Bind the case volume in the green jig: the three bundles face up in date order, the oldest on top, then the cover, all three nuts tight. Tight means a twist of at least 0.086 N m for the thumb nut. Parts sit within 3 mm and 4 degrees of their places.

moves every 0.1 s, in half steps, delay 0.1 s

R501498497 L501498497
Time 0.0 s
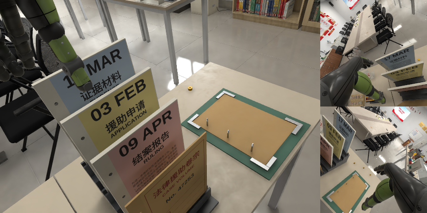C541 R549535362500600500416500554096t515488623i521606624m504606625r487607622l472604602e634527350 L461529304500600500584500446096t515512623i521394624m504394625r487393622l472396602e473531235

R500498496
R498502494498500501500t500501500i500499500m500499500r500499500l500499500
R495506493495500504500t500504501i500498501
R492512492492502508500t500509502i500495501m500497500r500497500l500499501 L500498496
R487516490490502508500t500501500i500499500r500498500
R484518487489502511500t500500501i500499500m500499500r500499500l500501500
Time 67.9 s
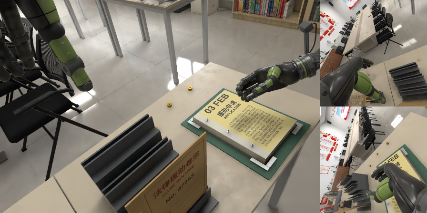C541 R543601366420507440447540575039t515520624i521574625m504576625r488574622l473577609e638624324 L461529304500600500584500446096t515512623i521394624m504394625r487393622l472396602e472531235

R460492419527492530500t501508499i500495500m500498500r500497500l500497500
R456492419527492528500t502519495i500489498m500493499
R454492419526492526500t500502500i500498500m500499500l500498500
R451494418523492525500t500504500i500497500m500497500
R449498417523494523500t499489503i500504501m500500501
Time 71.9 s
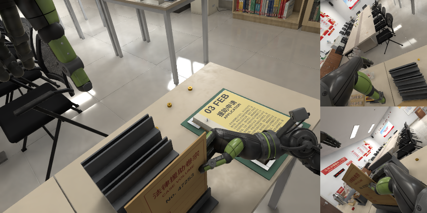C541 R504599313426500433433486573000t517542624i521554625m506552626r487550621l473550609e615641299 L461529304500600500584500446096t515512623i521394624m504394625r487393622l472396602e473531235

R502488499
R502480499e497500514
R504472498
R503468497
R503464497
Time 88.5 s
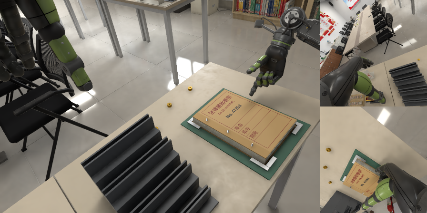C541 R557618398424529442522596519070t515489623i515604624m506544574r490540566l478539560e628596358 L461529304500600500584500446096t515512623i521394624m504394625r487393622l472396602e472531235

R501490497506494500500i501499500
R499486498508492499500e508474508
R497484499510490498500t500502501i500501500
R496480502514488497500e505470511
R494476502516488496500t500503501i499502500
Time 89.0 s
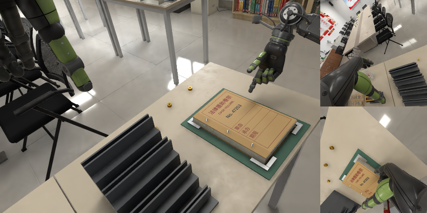C541 R556615398429534439521594527066t515491624i515600626m506544574r490540566l478539560e629591359 L461529304500600500584500446096t515512623i521394624m504394625r487393622l472396602e472531235

R492476501517486495500t500506502i500497501
R488474503522482495500t500515503i500487503m500500498r500500498l501500498
R485476506524480496500t500504500i500497500m501500500r500500499l501500500
R482476509524480495500t500499499m500500501r500500501
R479478511524480495500t500495498i500504498r500500501l500500501
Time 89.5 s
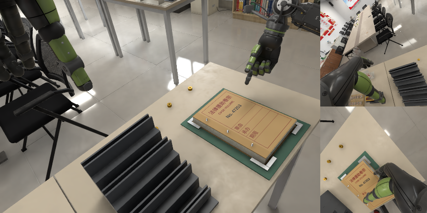C541 R553610400442550436519585549055t515499626i515595626m506544574r490540566l479539559e626583363 L461529304500600500584500446096t515512623i521394624m504394625r487393622l472396602e473531235

R473480513524478495500t500498499i500499499
R467486516524478495500t500500499i500496500
R464488517524480496500t500504500i500495500
R463492520526480496500t500504500i500495500
R463496520526480494500t500505500i500496500
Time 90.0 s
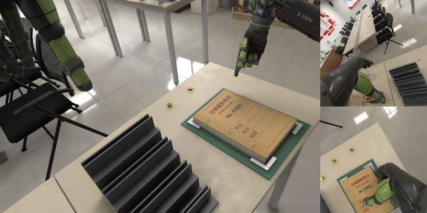C541 R545607406458567439511571570052t515500625i515591626m506544575r490540566l479539560e615584367 L461529304500600500584500446096t515512623i521394624m504394625r487393622l472396602e473531235

R461500520524480495500t500509500i500496500
R457502522524480495500t500505500i500495500
R455504523526478496500t500503500
R455506521526478496500t500504500i500496500
R455510521526480494500t500503500i500495500
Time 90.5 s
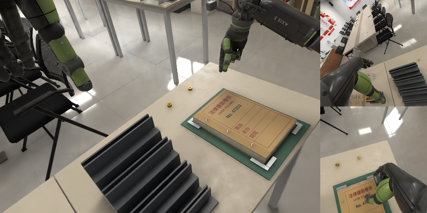C541 R534609413473582449499553585042t515507625i515585626m506544575r490540566l479539560e602585369 L461529304500600500584500446096t515512623i521394624m504394625r487393622l472396602e473531235

R455514523526480494500t500504500
R455518523524480496500t500508500i500495500
R455518523524480496500t500504500i500495500
R455520521526480496500t500508500i500495500
R456522520526480494500t500503500i500495500
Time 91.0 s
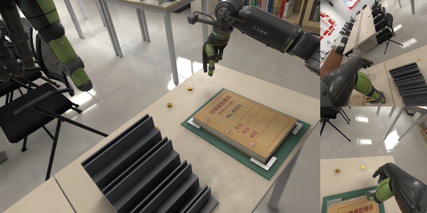C541 R522615420486592465483533593030t515515625i515577626m506544575r490540566l479539560e592585369 L461529304500600500584500446096t515512623i521394624m504394625r487393622l472396602e473531235

R460524519526480494500t500503500i500495500
R464524517524478496500t500504500i500495500
R468524517524480496500t500504500
R472524516524482495500t500504499i500496499
R474522511520482496500t501512497i501487497m500500498r500500498l500500498
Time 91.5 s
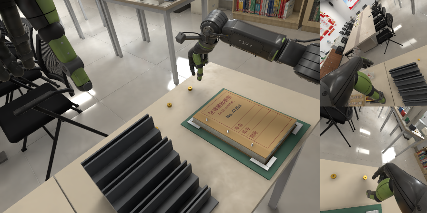C541 R513622427496599484467514593021t515521625i516571625m506544575r490540566l479539560e585587368 L461529304500600500584500446096t515512623i521394624m504394625r487393622l472396602e473531235

R480522508518484497500t500501500i500498500m501500500r500500499l501500500
R485520506516488498500t500507499i500493499m500500498r500500499l500500499
R486518503514490498500t499496501i499507501m500500501r500500501l500500501
R489516500510490498500i499505501
R493514499508492499500
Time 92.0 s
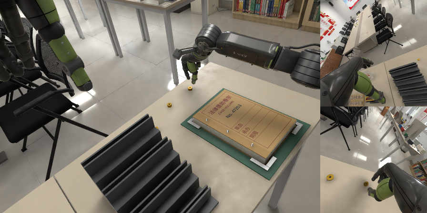C541 R509629429500600497456503590016t515525624i515568625m506544574r490540566l478539559e584590367 L461529304500600500584500446096t515512623i521394624m504394625r487393622l472396602e473531235

R496512500506496500500
R497510499504498500500
R499508498
R501504497
R501502497e491506495
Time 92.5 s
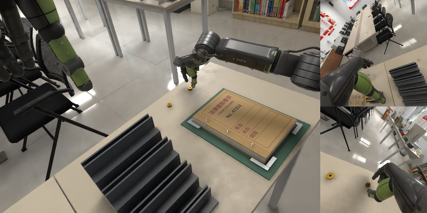C541 R508632430500600500454500589019t515523624i515570626m506544574r490540566l478539560e584591367 L461529304500600500584500446096t515512623i521394624m504394625r487393622l472396602e473531235

R499500498
hold
hold
hold
hold
R502500499
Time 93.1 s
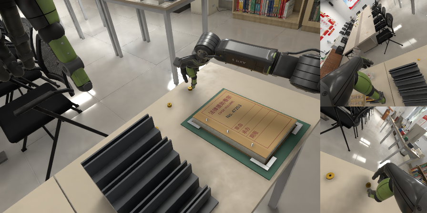C541 R508632430500600500454500589019t515523624i515570626m506544574r490540566l478539560e583592366 L461529304500600500584500446096t515512623i521394624m504394625r487393622l472396602e472531235

R502504499
R500508500
R500508500t500501500i500498499
R500508500t500503500i500495499
R501508497t501509499i501490498m500500498r500500498l501500498
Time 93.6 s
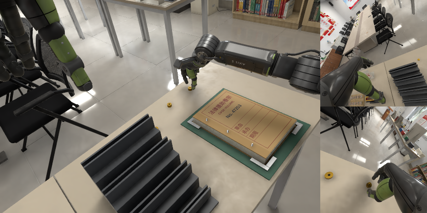C541 R508635431500600500454500589018t515524624i515569625m506544574r490540566l478539560e583592366 L461529304500600500584500446096t515512623i521394624m504394625r487393622l472396602e472531235

R501506497t500504499i500496499m500500499r500500499l501500500
R501506497t501511498i501490498m500500497r500501498l500501498
R501504497t499496501i499505501m500500501r500500501l500500501
R500504496
hold
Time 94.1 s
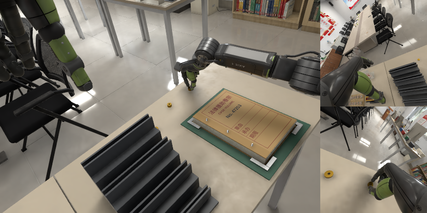C541 R508637431500600500454500589007t515530624i516563624m506544573r490540565l479539559e583593366 L461529304500600500584500446096t515512623i521394624m504394625r487393622l472396602e472531235

R501500497m500500501r500500501
hold
R501498497
R501498497
hold
R501498497
R501498497
R501500497
hold
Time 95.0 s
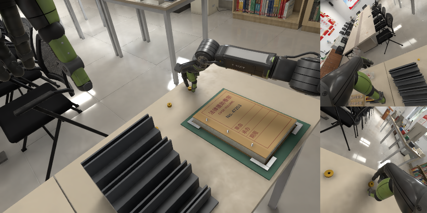C541 R508638431500600500454500589015t514525624i515567625m506544574r490540566l479539559e583593365 L461529304500600500584500446096t515512623i521394624m504394625r487393622l472396602e472531235

R501496497t501500500
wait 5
Rt500502500
Rt500505500i500496500
Rt500505500
Rt499505500
Rt499504500i500496500
